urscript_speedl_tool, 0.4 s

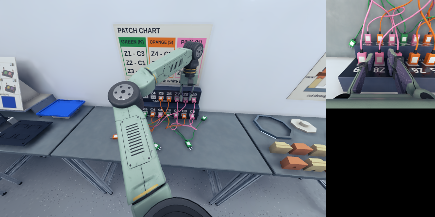R 132 346 539, 0 100 0, -100 0 8, 36. Base. Camera 1359, 0 62 78, 100 0 0

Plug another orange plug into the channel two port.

speedl(in_tool([0.082, 0.203, -0.023, -0.01, 0.01, -1.10]), a=5)
rq_move(178)
set_base([0.000, 0.000, 0.000])
